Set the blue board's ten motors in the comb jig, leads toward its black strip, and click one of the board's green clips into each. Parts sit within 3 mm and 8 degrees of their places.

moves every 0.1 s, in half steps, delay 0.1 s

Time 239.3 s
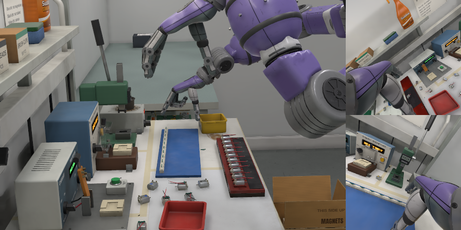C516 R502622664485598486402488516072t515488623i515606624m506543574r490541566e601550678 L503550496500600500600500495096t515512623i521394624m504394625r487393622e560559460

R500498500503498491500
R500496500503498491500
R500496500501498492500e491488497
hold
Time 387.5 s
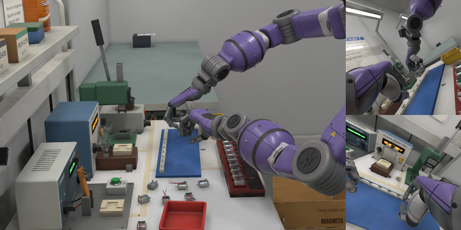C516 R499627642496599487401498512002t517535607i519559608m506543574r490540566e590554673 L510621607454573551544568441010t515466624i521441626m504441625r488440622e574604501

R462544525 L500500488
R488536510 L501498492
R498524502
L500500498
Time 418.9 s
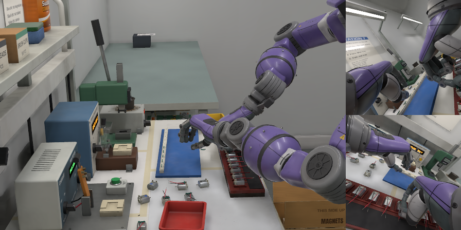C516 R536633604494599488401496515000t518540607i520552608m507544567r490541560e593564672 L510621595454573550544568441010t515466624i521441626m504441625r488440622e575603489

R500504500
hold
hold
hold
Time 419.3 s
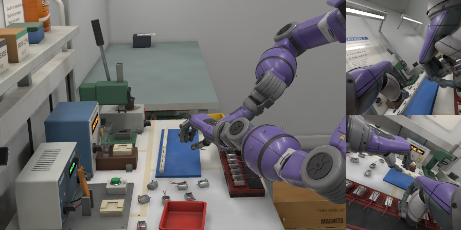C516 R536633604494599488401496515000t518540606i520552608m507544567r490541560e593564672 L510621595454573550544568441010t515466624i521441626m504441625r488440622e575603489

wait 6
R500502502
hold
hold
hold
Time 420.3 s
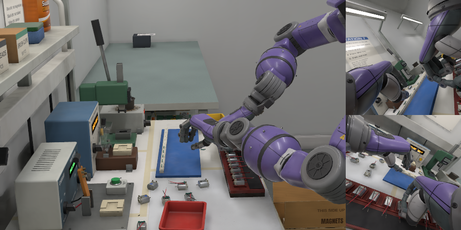C516 R536633604494599488401496515000t518540606i520552608m507544567r490541560e593564672 L510621595454573550544568441010t515466624i521441626m504441625r488440622e575603489

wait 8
R498502502
hold
hold
hold
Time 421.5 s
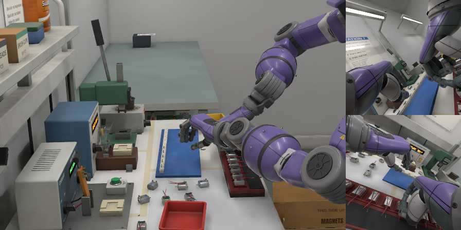C516 R536633604494599488401496515000t518540606i520552608m507544567r490541560e594564672 L510621595454573550544568441010t515466624i521441626m504441625r488440622e575603489

hold
hold
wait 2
R502502500
hold
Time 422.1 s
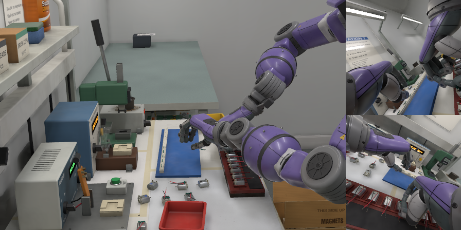C516 R536633604494599488401496515000t518540606i520552608m507544567r490541560e594564672 L510621595454573550544568441010t515466624i521441626m504441625r488440622e575603489

hold
hold
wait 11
R502502498
hold
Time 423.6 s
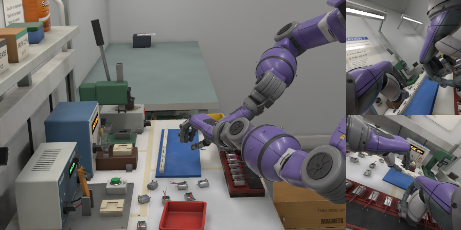C516 R536633604494599488401496515000t518540606i520552608m507544567r490541560e594564672 L510621595454573550544568441010t515466624i521441626m504441625r488440622e575603489

hold
hold
hold
hold
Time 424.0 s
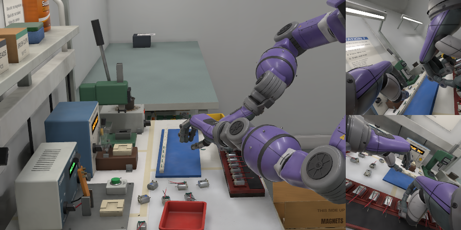C516 R536633604494599488401496515000t518540606i520552608m507544567r490541560e594564672 L510621595454573550544568441010t515466624i521441626m504441625r488440622e575603489

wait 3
R500500500
R500498500
hold
R498498498
hold
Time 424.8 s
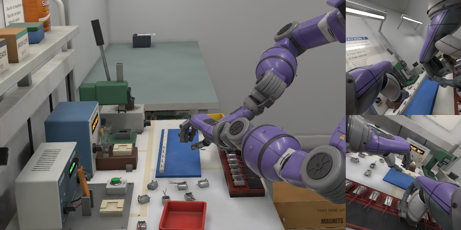C516 R536633604495599488401496515000t518540606i520552608m507544567r490541560e594564672 L510621595454573550544568441010t515466624i521441626m504441625r488440622e575603489

R498500500
hold
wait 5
R502502500
hold
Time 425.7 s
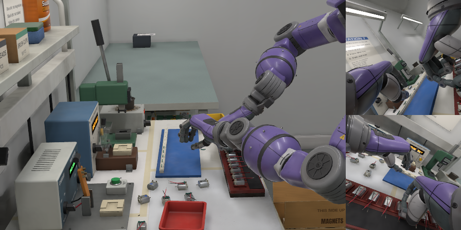C516 R536633604494599488401496515000t518540606i520552608m507544567r490541560e594564672 L510621595454573550544568441010t515466624i521441626m504441625r488440622e575603489

hold
hold
hold
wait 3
R500502500
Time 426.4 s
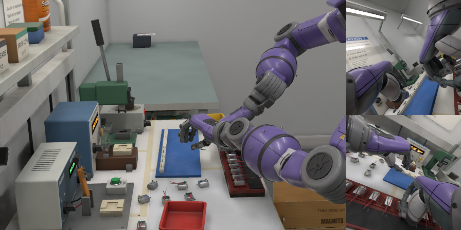C516 R536633604494599488401496515000t518540606i520552608m507544567r490541560e594564672 L510621595454573550544568441010t515466624i521441626m504441625r488440622e575603489

hold
hold
hold
hold
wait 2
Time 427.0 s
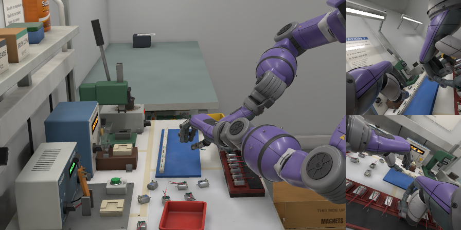C516 R536633604494599488401496515000t518540606i520552608m507544567r490541560e594564672 L510621595454573550544568441010t515466624i521441626m504441625r488440622e575603489

R500500500
R500498500
hold
hold
R498500500
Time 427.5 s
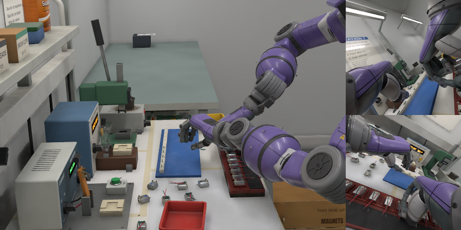C516 R536633604494599488401496515000t518540606i520552608m507544567r490541560e594564672 L510621595454573550544568441010t515466624i521441626m504441625r488440622e575603489

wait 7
R500502500
hold
R500502500
R500502500
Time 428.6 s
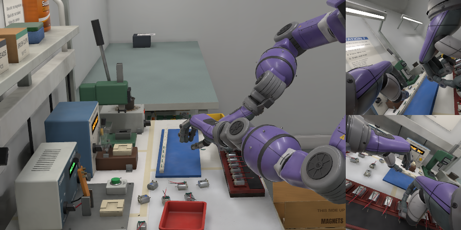C516 R536633604494599488401496515000t518540606i520552608m507544567r490541560e594564672 L510621595454573550544568441010t515466624i521441626m504441625r488440622e575603489

hold
hold
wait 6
R502502500
hold
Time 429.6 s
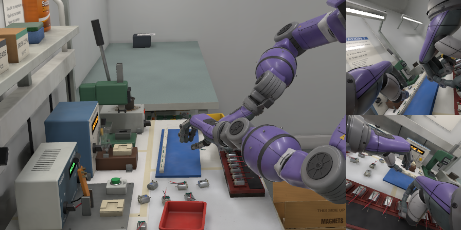C516 R536633604494599488401496515000t518540606i520552608m507544567r490541560e594564672 L510621595454573550544568441010t515466624i521441626m504441625r488440622e575603489

hold
R500502500
hold
hold
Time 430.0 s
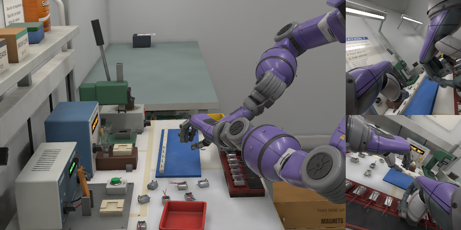C516 R536633604494599488401496515000t518540606i520552608m507544567r490541560e594564672 L510621595454573550544568441010t515466624i521441626m504441625r488440622e575603489

hold
hold
R500502502
hold
hold
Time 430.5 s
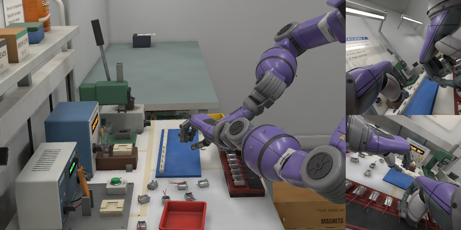C516 R536633604494599488401496515000t518540606i520552608m507544567r490541560e594564672 L510621595454573550544568441010t515466624i521441626m504441625r488440622e575603489

hold
hold
hold
R500500500
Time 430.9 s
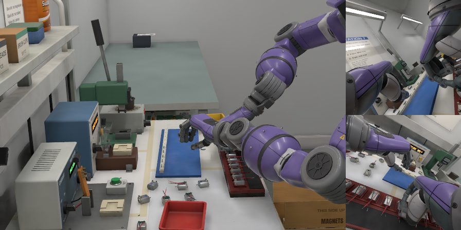C516 R536634604495599488401496515000t518540607i520552608m507544567r490541560e594564672 L510621595454573550544568441010t515466624i521441626m504441625r488440622e575603489

hold
hold
R500502500
R500504500
hold
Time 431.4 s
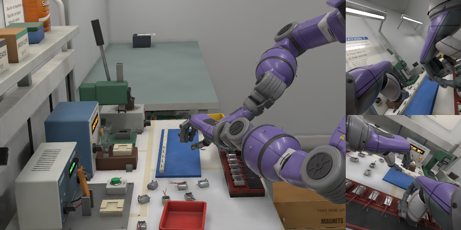C516 R536634604494599488401496515000t518540606i520552608m507544567r490541560e594564672 L510621595454573550544568441010t515466624i521441626m504441625r488440622e575603489

hold
Rt500501500i500498499
Rt500500501i500499500
Rt500499500i500501500
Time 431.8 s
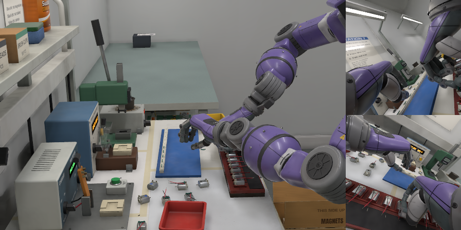C516 R536634604494599488401496515000t518540606i519552608m507544567r490541560e594564672 L510621595454573550544568441010t515466624i521441626m504441625r488440622e575603489

Rt500498500i500502500
Rt500497500i500503500
Rt500496500i500504500
Rt500494501i500505500
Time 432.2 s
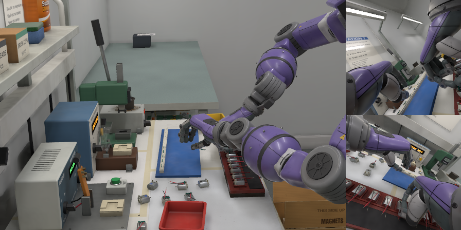C516 R536634604494599488401496515000t518539606i520553608m507544567r490541560e594564672 L510621595454573550544568441010t515466624i521441626m504441625r488440622e575603489

Rt500494501
Ri500503501
Rt500496502i500500501
R500498500i500499500
